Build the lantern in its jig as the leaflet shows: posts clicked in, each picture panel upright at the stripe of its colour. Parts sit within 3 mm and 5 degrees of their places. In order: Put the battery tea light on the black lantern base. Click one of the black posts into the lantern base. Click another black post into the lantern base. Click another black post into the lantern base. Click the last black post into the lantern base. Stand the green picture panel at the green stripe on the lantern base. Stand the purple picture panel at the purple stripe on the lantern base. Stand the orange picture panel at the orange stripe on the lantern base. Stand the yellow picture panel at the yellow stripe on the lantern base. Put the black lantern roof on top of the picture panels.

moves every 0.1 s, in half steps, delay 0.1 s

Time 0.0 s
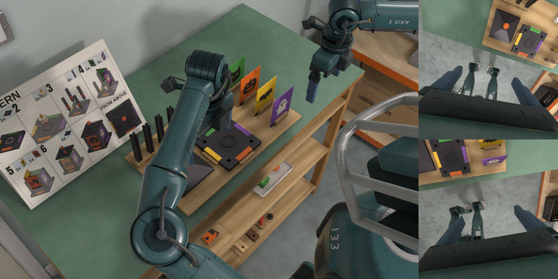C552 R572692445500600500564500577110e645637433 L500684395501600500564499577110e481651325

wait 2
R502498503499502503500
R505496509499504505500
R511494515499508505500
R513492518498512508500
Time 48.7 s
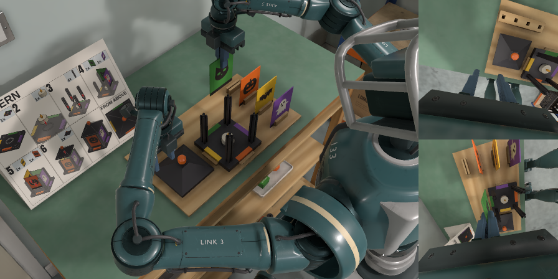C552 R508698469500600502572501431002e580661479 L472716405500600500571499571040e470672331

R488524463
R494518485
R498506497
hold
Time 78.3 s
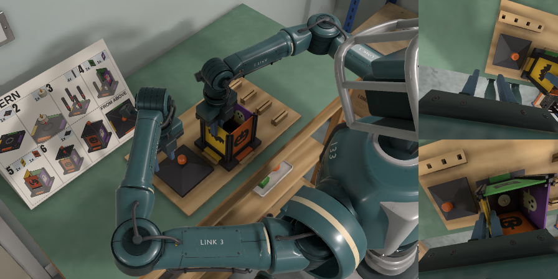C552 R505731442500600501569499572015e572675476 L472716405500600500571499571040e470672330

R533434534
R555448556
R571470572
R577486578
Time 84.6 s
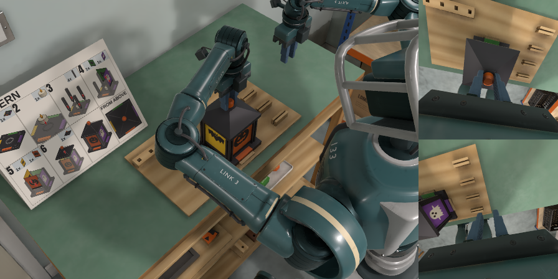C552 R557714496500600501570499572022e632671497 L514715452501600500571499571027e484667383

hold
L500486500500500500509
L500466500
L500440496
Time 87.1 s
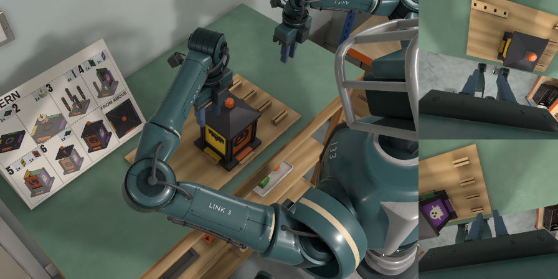C552 R557713496500600501570499572022e632670497 L500691419501600500571499571040e475656351

done
